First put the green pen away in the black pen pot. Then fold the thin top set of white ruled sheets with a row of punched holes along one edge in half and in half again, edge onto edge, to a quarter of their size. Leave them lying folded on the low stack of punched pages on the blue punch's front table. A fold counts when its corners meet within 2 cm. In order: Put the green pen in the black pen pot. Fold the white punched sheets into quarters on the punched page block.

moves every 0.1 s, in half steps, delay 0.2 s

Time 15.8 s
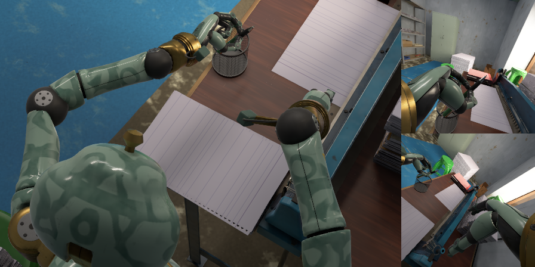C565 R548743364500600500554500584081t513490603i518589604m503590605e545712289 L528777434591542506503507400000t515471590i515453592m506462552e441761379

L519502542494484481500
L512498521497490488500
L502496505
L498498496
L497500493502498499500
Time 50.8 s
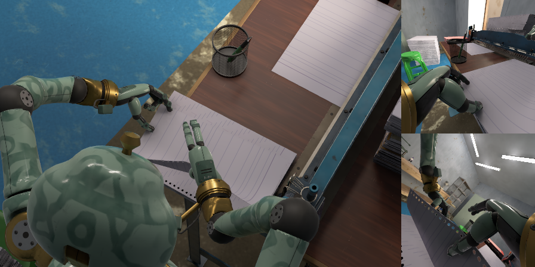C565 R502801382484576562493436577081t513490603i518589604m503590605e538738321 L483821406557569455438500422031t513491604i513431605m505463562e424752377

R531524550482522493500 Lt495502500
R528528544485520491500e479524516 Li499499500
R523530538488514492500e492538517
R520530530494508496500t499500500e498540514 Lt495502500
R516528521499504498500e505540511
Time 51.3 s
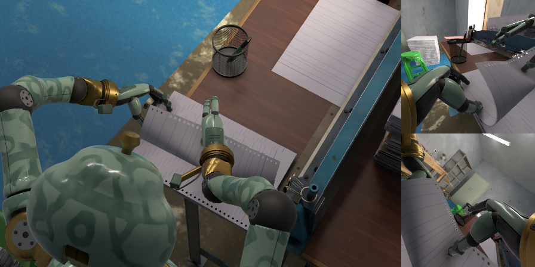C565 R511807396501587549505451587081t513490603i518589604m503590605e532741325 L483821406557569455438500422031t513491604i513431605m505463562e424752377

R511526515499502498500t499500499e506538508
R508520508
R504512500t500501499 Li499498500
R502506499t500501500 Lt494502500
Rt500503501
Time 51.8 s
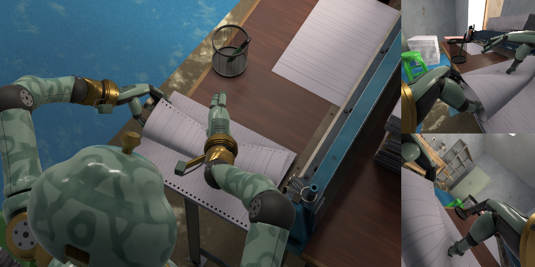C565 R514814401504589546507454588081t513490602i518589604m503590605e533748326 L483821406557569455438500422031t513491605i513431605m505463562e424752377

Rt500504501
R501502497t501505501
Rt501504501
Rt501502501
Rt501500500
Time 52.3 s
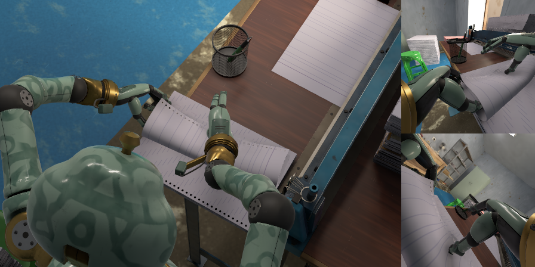C565 R514814401504589546507454588081t513494603i518589604m503590605e533749326 L483821406557569455438500422031t513490605i512430605m505463562e424752377

Lt494503499
hold
hold
hold
Lt494503500
L498506496501500502500
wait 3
L500508496
hold
Li500498501
Lt494504499
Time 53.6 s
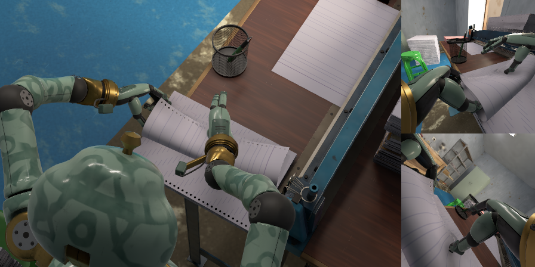C565 R514814401504589546507453588081t513494603i518589604m503590605e533749326 L483821406557569455438500422031t513491605i513431606m505463562e424752377

hold
hold
Li499498499
hold
hold
Lt493503499
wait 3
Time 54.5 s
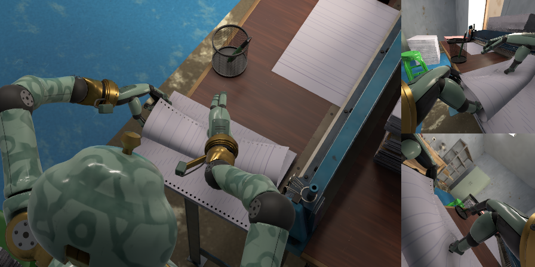C565 R514814401504589546507453588081t514494603i518589604m503590605e533749326 L483821406557569455438500422032t513491604i513430605m505463562e424752377

Lt493503500
L501500497500500500500
hold
Li499500500
Li500501500
Lt495501500
L500498496500500500500i501501500
Lt495501500
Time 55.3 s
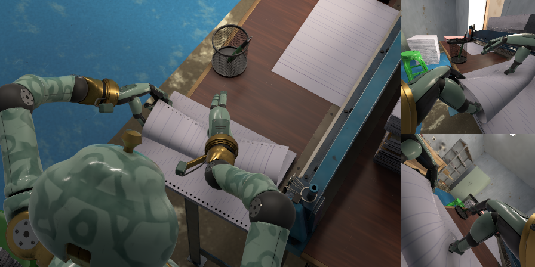C565 R514814401504589546507454588081t514494603i518589604m503590605e533748326 L483820406557569455438499421033t512492605i512429605m505463562e424752377

hold
Rt499500500 Lt497500499
L500498496500500500500t498499499
hold
Lt500499500
hold
Lt501501500i500499500
R503500501 Lt502502500
R504500505
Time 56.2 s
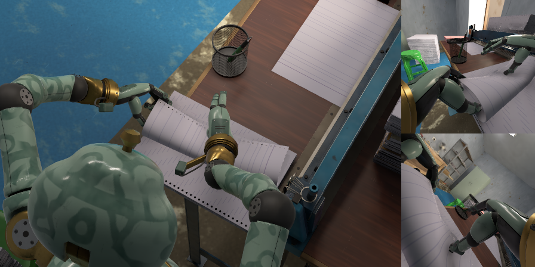C565 R514814401504589546507454588081t513494603i518589604m503590605e533748326 L483820406557568454438499421032t510492604i513430605m505463562e424751377

R504500505 Lt502501500i500499500
R504500505 Lt502500500
R503504501
hold
R503502497
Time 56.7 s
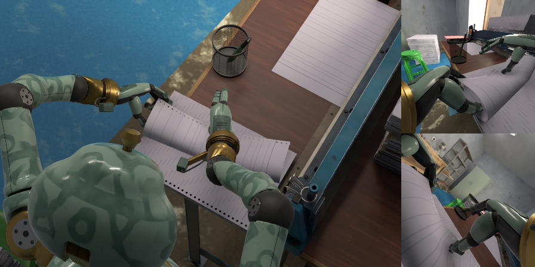C565 R515815403504589546507454588081t513494603i518589604m503590605e533749327 L483820406557568454438499421035t512493604i513428605m505463562e424751377

Rt501500500
L498502496503500501500
L492504497
L481496502
Rt499500500 L471484509
L464474512
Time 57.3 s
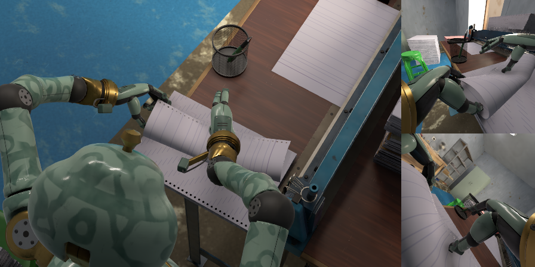C565 R515815403504589546507454588081t514494603i518589604m503590605e533750327 L481820407556569455438499421035t513493604i513428605m505463562e423751377

L459466512501500502500
L470456502502498504500
L487450490505494506500
L507458482509486511500
L522472475512480517500
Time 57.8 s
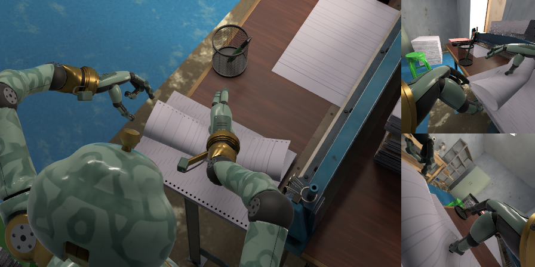C565 R515815403504589546507454588081t513494603i518589604m503590605e533750327 L473810409556571458440499420035t513493604i513428605m505463562e418743373

L528486470513476520500
L528492470513476520500
L522494475509484516500
L512498484507490510500
L507500490
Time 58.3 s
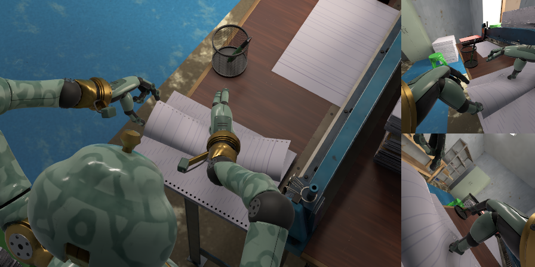C565 R515815403504589546507454588081t514495603i518589604m503590605e533750327 L479806403549584477457500410035t513493604i513428605m505463562e412737367

L502500495501498502500
hold
hold
hold
hold
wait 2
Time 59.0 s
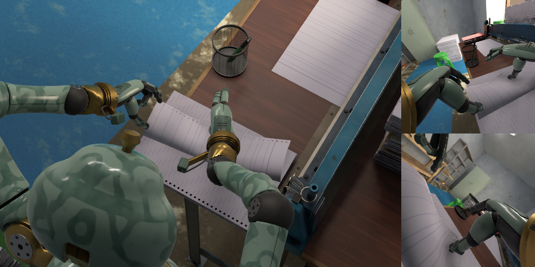C565 R515815403504589546507454588081t513495603i518589604m503590605e533750327 L480806402548585479459501409035t513493604i513428605m505463562e411738367

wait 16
L501502497
L504516494499498498500
L507534490501496497500
L505548491
L502554495502496499500
L503544497
L501528497
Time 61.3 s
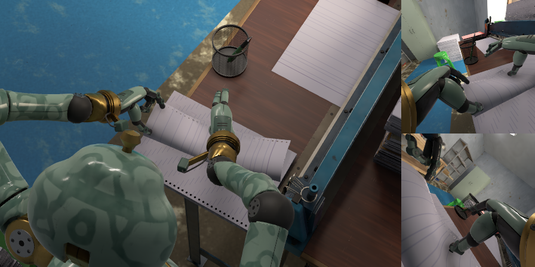C565 R515815403504589546507454588081t513495603i518589604m503590605e533750327 L481815401549585480461501408035t513493604i513428605m505463562e407751369

hold
L500498496
L506476493499500498500
L515460489t499499501
L532468479498500496500
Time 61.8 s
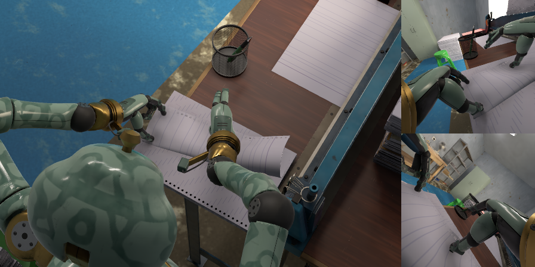C565 R515815403504589546507454588081t513495603i518589604m503590605e533750327 L481819401550585481462502408035t513493604i513428605m505463562e407753369

Rt501499500 L544490472498500495500
L532516479
L515532489t500500499
L502530495
L500520496
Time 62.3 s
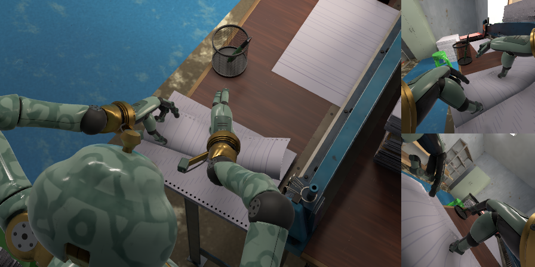C565 R515815403504589546507454588081t513495603i518589604m503590605e533750327 L489816397552583480462501408034t512493605i513428605m505463562e411755372

L501504497
L504488498
L512470492498500496500
Rt501499500 L525462487498500495500
L536478482497500493500
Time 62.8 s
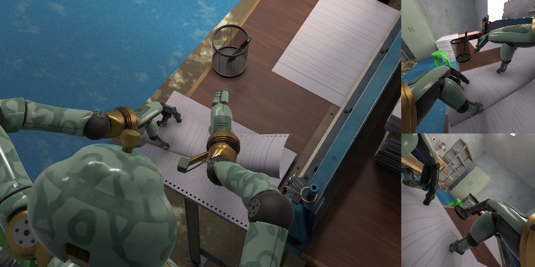C565 R515815403504589546507454588081t513495603i518589604m503590605e533750327 L490818397553583480462501407035t513493604i513428605m505463562e411755372

L539504480496500491500
L527524486
Rt501499500 L508532494
L501528497
L499518498
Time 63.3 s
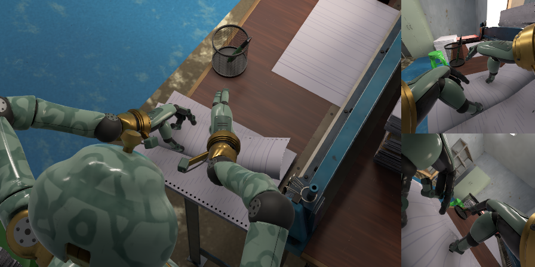C565 R515815403504589546507454588081t513495603i518589604m503590605e533750327 L498817393557579477462501407035t513493604i513428605m505463562e416758375

L501510497t500499501
hold
hold
R501502497 L501504497
L501504497500500500500
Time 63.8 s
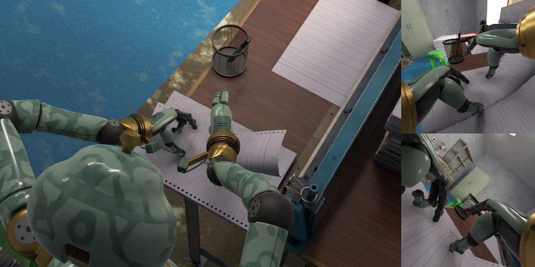C565 R515815403504589546507453588081t513495604i518589604m503590605e533750327 L498820393557579477462501407035t513494605i513428605m505463562e416760375

Rt502499500 Lt499500500i499502500
Lt500496500i500506500m500500499
Lt500493500i500509500m500500497
hold
Li500507500m500500497
Rt502498499 Lt499496500i500505500m500500497
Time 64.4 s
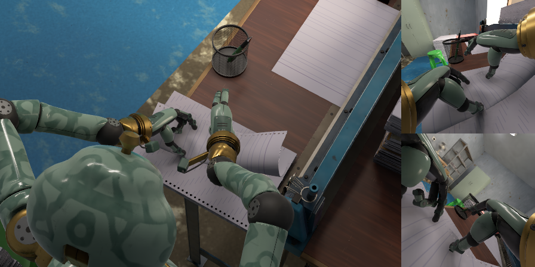C565 R515815403504589546507454588081t513495604i518589604m503590605e533750327 L498820393558578477462501408032t514492605i513431605m505463560e416760375

Li500503500
Lt499497500
Lt499498500i500502500
Li499501500m500500501
Lt498499500m500500502
hold
Lm500500502
Lt499500500i499500500m500500502
hold
hold
Lm500500501
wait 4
Rt502499500
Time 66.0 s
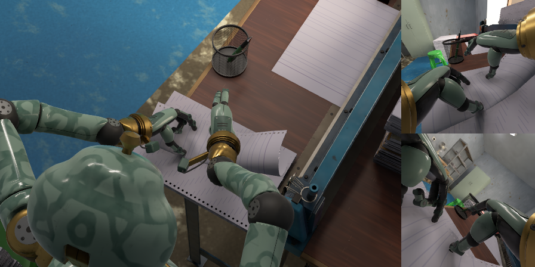C565 R515815403504589546507454588081t515495602i518589604m503590605e533750327 L498820393558578477462501407032t514492605i513432606m505463561e416760375

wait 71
Rt503498499
hold
hold
hold
hold
R500494496t501499500
R500486496501500502500 L500506496
R500472489498500505500
R498460481496500511500t498497501 L500508496
R495462465492502521500t497496501
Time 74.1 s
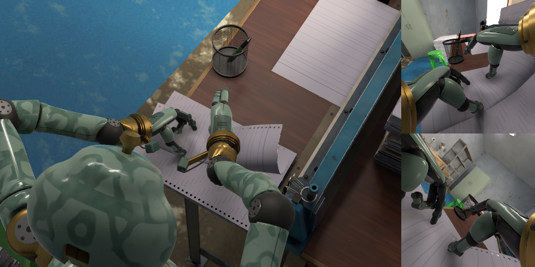C565 R515812402502589546507454589081t516494602i518589604m503590605e534747326 L498820393558578477462501407032t514492605i513432606m505463561e416760375

R492472449488504532500
R491488436486504537500
R490502432486502537500 L501508497
R492506447489500529500
R495506465491500519500
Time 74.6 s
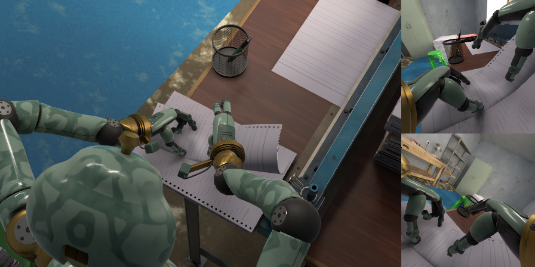C565 R511806388478590536521468592081t513490603i518589604m503590605e544739319 L498820393558578477462501408032t514492605i513432606m505463561e416760375

R496504482494500511500
R499502494
R501502497500500500500
hold
hold
hold
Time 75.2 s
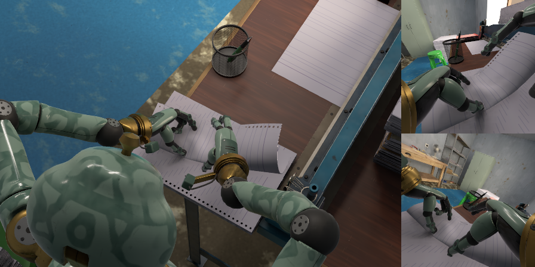C565 R510807384469589533524474594081t513490603i518589604m503590605e548739317 L498820393558578477462501408032t514492605i513432606m505463561e416760375

hold
Rt514504501i501506498m500503500
Rt538531498i502517491m500513497
Rt550557484i503524485m500527490
Rt536577467i504526479m500528488
Rt503574461m500526484
Rm500514489
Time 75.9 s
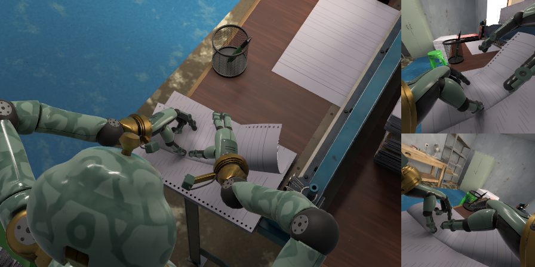C565 R510807384470589533524474594063t564536592i520610592m503613598e548739317 L498820393558578477462502408032t515492605i513432606m505463561e416760375

Rt481525487i501503497m500506494
Rt492504499i497494506m500496503
Rt494491507i492469520m500463517
Rt490478511i493441522m500424504
Rt481467507i495432513m502418473
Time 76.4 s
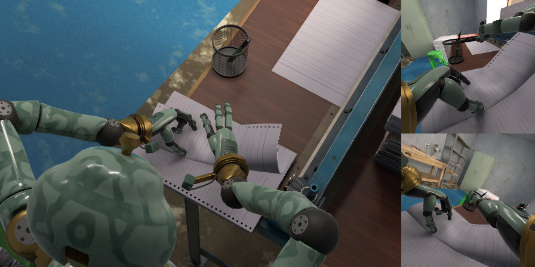C565 R510807384470589533524474594019t550583566i519610592m503618595e548739317 L498820393558578477462502408032t515492605i513432606m505463561e416760375

Rt472461497i499453502m502445460
Rt479472494i500478497m502480469
Rt486482495i500492498
Rm500499495
R501502497
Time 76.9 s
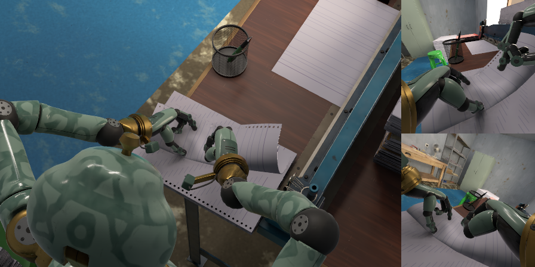C565 R510807384470589533523474594000t523540569i514543605m505537566e548739317 L498820393558578477462502408032t515492605i513432606m505463561e416760375

R496510495t498499499i500498499
R490522491
R483538490i500499500
R479548487498502501500
R484542489i500499500
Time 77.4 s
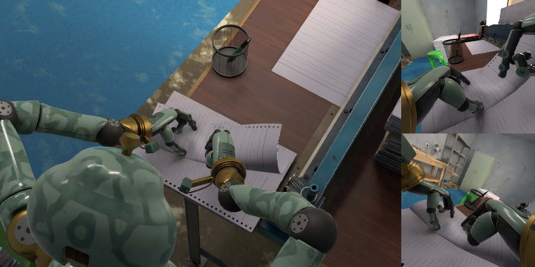C565 R508812382470589533524474594000t518538568i514540604m505536562e547743319 L498820393558578477462502408032t515492605i513432606m505463561e416760375

R492534492500500500500i500499500
R501526493 Li499500500
R508520492
R517514490
R526506489
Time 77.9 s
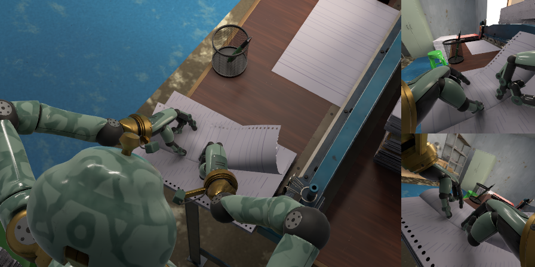C565 R506820381469589533524474594000t518537568i514540605m505536562e547751321 L498820393558578478462502408032t515492605i514432606m505463561e416760375

R530506484498502496500
R535506485498504495500e517498488
R537504484495508489500e506488493 Le497508499
R537504484492512482500e488480503
R536504482492512477500
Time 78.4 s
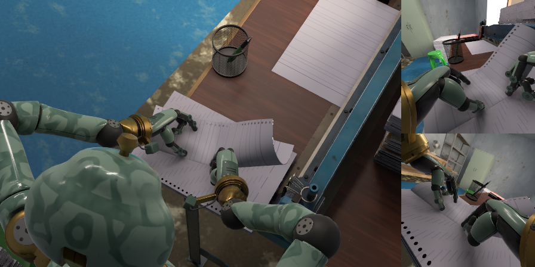C565 R514821378474591532526474593000t518537568i515540605m505536562e551749318 L498820393558578478462502407032t516493605i514432606m505463561e416761375

R536502482492514477500i500501500
R535500485492514477500
R532500484492514477500
R532500484492514477500
R530500484493512479500i500501500
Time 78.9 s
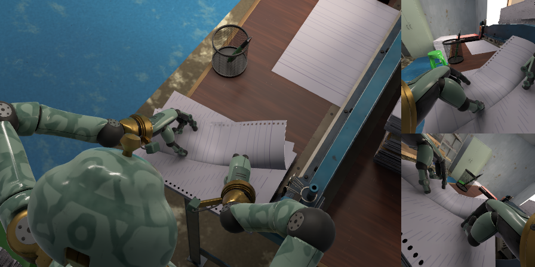C565 R524821373498596528532475591000t518537567i515538604m505536562e546743319 L498820393558578478462502407032t516493605i514432606m505463561e416761375

R530500484494512481500
R533500485492512482500
R535500485492512482500
R533502485492512482500i499504501
R531502486493514484500
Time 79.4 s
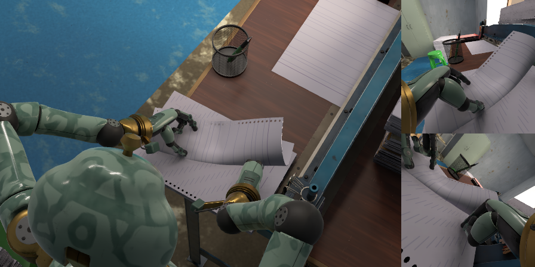C565 R533821369518596520538474589000t518537567i515538604m505536562e541739320 L498820393558578478462502407032t516493605i514432606m505463561e416761375

R531502486493512484500
R526502489494508487500i499502501
R516502491497506493500
R508502494498504496500i499503501
Ri499503501
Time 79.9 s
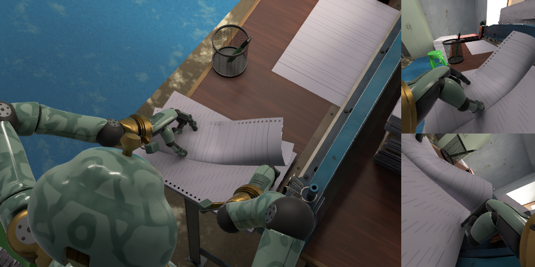C565 R541821366532594512543474587000t518537567i515540604m505536562e538738321 L498820393558578478462502408032t516493605i514432606m505463561e416761375

hold
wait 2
R494486501 L499506498497500503500
R486468504501498502500 L499508498
R477460508503494507500i500499500 L499508498496500502500
R469462514506490515500i500498499
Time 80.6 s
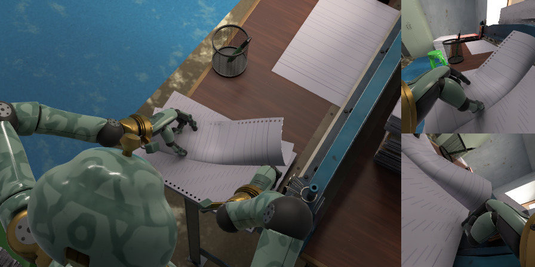C565 R540818366532594512543474586000t518537567i514542605m505536562e537735320 L498820393558579477462501408032t515493605i514432606m505463561e416761375

R464472518510486522500
R461480522512482527500
R458488523513480529500i500499500
R455494527513480529500i500498500
R450500531510480528500i500499500e529530500
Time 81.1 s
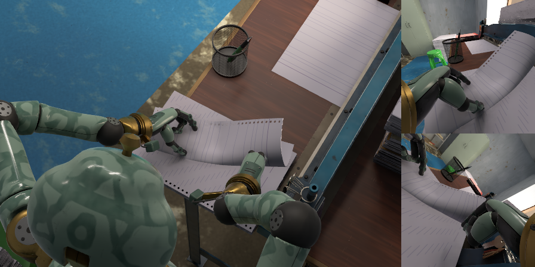C565 R530810371513597522537475590000t518537567i514540604m505536562e542732316 L498820393558578476462500408032t515493605i514432606m505463561e416761375

R448508532510482528500i500501500
R458520528509486525500i500501500
R470530520505488517500
R484540509504494509500
R496544500i500501500
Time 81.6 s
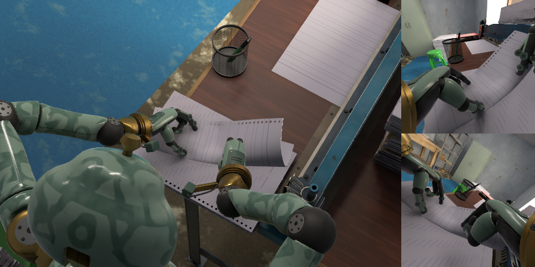C565 R516813380485594530528475593000t518537567i515539604m505536562e547742318 L498820393558578476462500408032t515493605i514432606m505463561e416761375

R501534497
R501522497i500501500
R499502498
R501486497
R507466497498502496500
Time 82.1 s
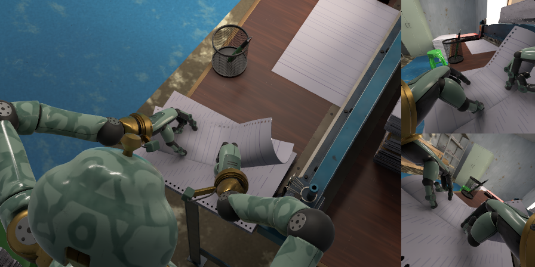C565 R515820381482593531527474593000t518537567i515538604m505536562e548748320 L498820393558578476462500408032t515493605i514432606m505463561e416761375

R519452494496506491500
R535460491495510483500
R547480488495514478500i500501500
R539508489495512483500
R523530492496508491500i499500500
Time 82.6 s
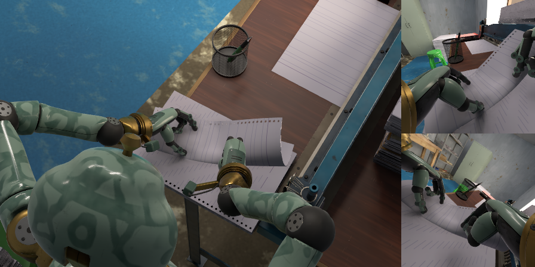C565 R521812379493595529530474592000t518537567i515538604m505536562e545737317 L498820393558578476462500408032t515493605i514432606m505463561e416761375

R509540496i499500500
R503540497499500498500i500502501e506538513
R501532497i500502501
R502520499i499503501
R502512499i499504501
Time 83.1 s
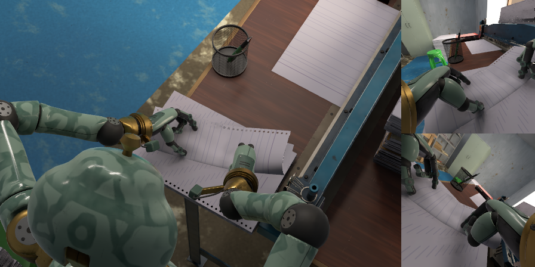C565 R526820378500596527533475591000t518537567i515537604m505536562e545743320 L498820393558578476462500408032t515493605i514432606m505463561e416761375

hold
hold
Ri499507502
hold
Ri498508503
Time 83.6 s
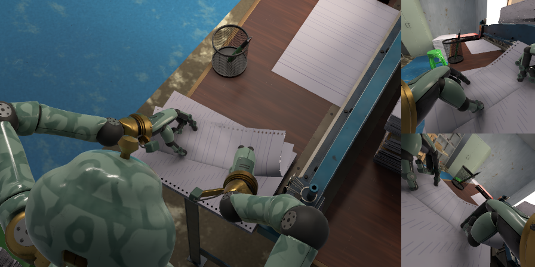C565 R526820378500596527533474591000t518537567i515537603m505536562e545744320 L498820393558578476462500408032t515492605i514431606m505463561e417761375

Ri498509503
Ri499506502
Ri499508502
hold
R503506501i498509502
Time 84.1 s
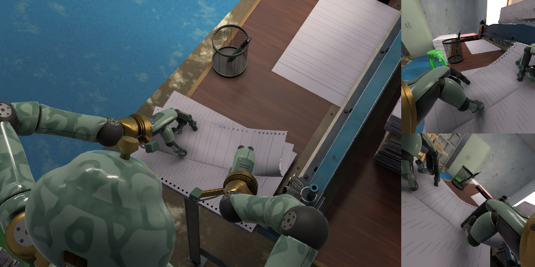C565 R526820378500596527533474591000t518537567i515538604m505536562e545744320 L498820393558578476462500408032t515492605i514431606m505463561e417761375

R501490502i498508502
R504472500499502498500i498508502
R517460495497506493500i499508502
R529460487496510486500i499506501
R540478482494514481500i500499500
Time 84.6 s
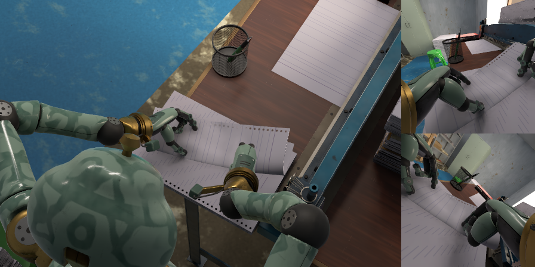C565 R527815378503597526534475591000t518537567i514543605m505536562e544738318 L498820394558578476462500408032t515493605i514433605m505463561e416761375

R543502483491514480500i501497499
R528526490494508485500i501497499
R511542495498504495500
R503538497i500499500
R501526497i500499500
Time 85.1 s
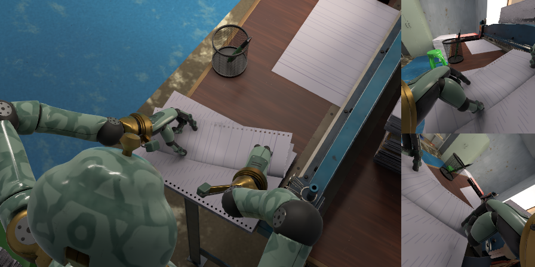C565 R536817375518596520539474588000t518537567i515541605m505536562e541737320 L498820393558578476462500408032t515493605i514432606m505463561e416761375

R501510497
R501492497i499501500
R505468498499502498500
R515452495497504493500
R532460488494510485500e494468485
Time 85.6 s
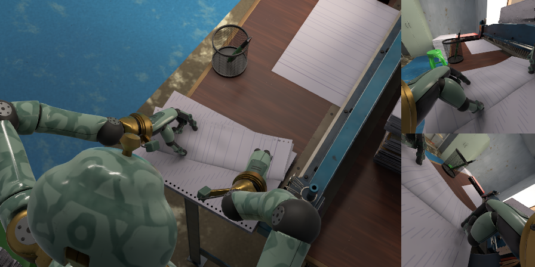C565 R536817375519596520539474588000t518537567i515539604m505536562e541737320 L498820393558578476462500408032t515493605i514432606m505463561e416761375

R540484487492512482500
R530514489494510485500i500501501
R519534494497506493500
R507542497
R501538497499502498500i500502501
